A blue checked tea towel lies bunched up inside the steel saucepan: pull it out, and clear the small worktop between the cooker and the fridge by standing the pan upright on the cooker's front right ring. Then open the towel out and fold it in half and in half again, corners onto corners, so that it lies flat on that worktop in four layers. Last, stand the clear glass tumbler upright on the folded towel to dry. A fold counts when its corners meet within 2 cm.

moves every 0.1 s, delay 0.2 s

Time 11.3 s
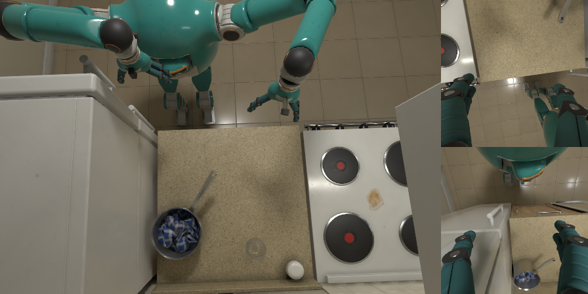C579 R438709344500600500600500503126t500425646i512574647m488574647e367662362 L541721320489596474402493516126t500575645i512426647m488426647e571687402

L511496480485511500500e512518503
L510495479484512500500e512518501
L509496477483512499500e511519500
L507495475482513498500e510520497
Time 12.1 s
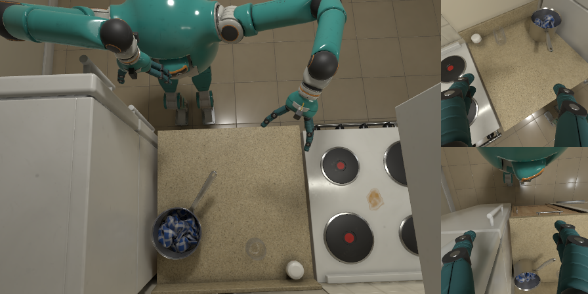C579 R439709344500600500600500503126t500425646i512574647m488574647e367662362 L549716300474575439415511551126t500575645i512426647m488426647e580702402

L489489467478515491500e504518483
L484489467477515490500e502516480
L478483468475515489500e500513479
L472484469475515487500e498512476
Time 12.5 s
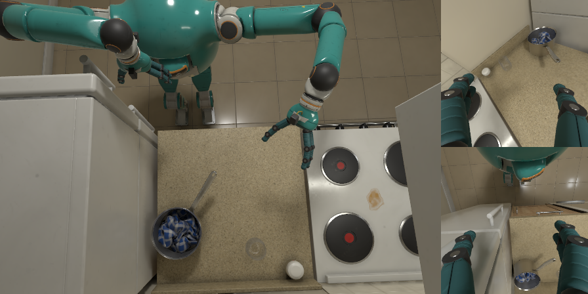C579 R439709344500600500600500503126t500425646i512574647m488574647e367662362 L546713286465557426431538561126t500575645i512426647m488426647e583711395

L466480470474515485500e495509473
L459477472473515484500e493506469
L453475475471514482500e490503468
L447470477467513480500e487499468
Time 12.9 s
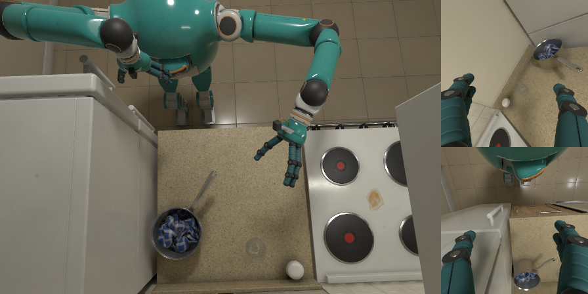C579 R439709344500600500600500503126t500425646i512574647m488574647e367662362 L533704272456535417456572554126t500575645i512426647m488426647e582717384

L445469477462511476500e484498466
L454468479459506475500e485496473
L469478485462502477500e489500481
L482486492467500480500e494503489
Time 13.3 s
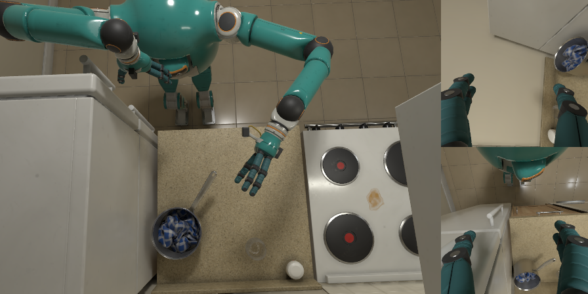C579 R439709344500600500600500503126t500425646i512574647m488574647e367662362 L510691261446508416492599515126t500575645i512426647m488426647e576717369

L491496496472499481500e497506493
L495502499475498481500e499504497
L499507501477498480500
L501513503480498479500
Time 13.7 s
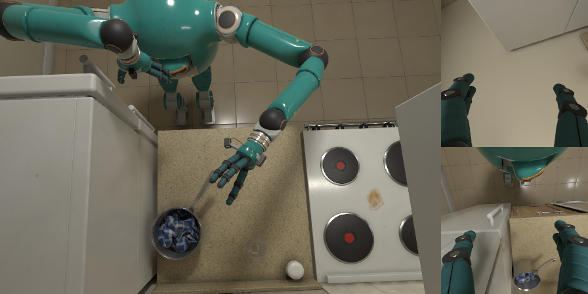C579 R438709344500600500600500503126t500425646i512574647m488574647e367662362 L500684257443484419525590465126t500575645i512426647m488426647e572718363

L503517503482498479500
L502522503484499478500e504504506
L501525505485500477500e504505505
L499528507486501476500
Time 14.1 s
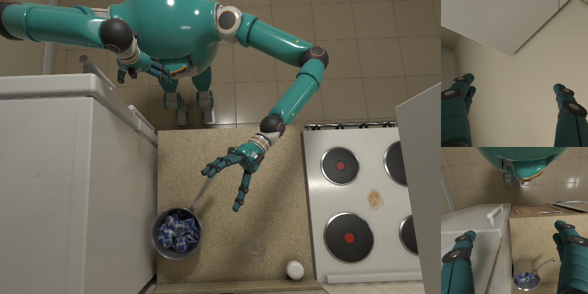C579 R439709344500600500600500503126t500425646i512574647m488574647e367662362 L500689258439478424551563441126t500575645i512426647m488426647e574719364

L496528508485503475500
L490527509485505474500e501500502
L484524511483507472500e499501498
L476519513480510471500
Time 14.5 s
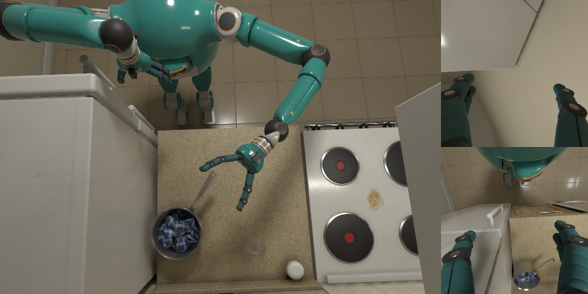C579 R439709344500600500600500503126t500425646i512574647m488574647e367662362 L499700261431484429566525430126t500575645i512426647m488426647e575720367

L469516515477513469500
L465512516474515467500
L466512516473517466500
L468514515473517466500
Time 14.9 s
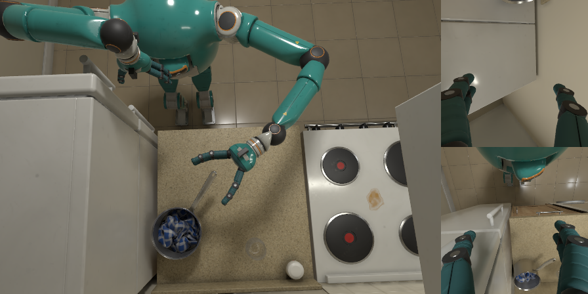C579 R439709344500600500600500503126t500425646i512574647m488574647e367662362 L488710267418499443555474421126t500575645i512426647m488426647e574720364

L473515513473517467500
L479516510474516467500
L485517507476515468500
L491516503477514469500
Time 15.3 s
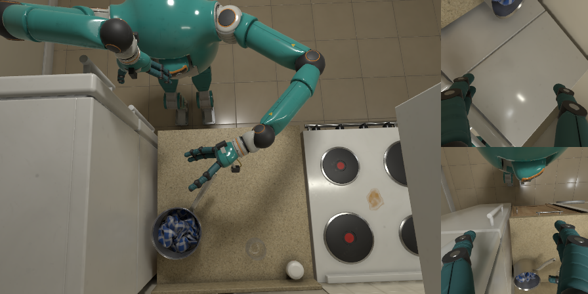C579 R439709344500600500600500503126t500425646i512574647m488574647e367662362 L474717274411524461508425435126t500575645i512426647m488426647e568715358

L496515499479513470500
L499512497480513471500
L502509495482511472500
L506506493483510473500
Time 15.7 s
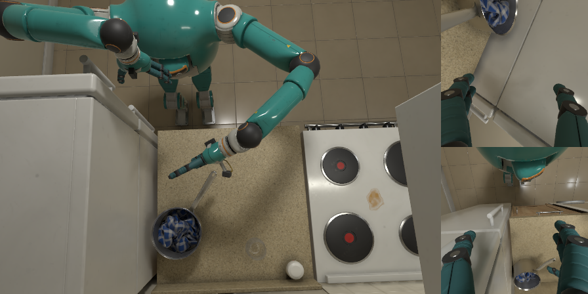C579 R439709344500600500600500503126t500425646i512574647m488574647e367662362 L470725275424555466452417472126t500575645i512426647m488426647e560708351

L508504492484509474500
L509501491486507475500
L510498491488506477500
L511495491488506479500e490491496
